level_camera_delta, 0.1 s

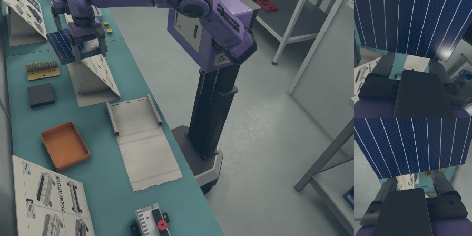R -343 625 973, -1 100 3, -85 1 -53, 79. L -239 625 808, 2 100 -3, 85 -1 53, 79. Base. Camera 1820, 7 75 66, 100 -10 0

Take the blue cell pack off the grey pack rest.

R508495491497500499500 L498496511503500502501 B492500505
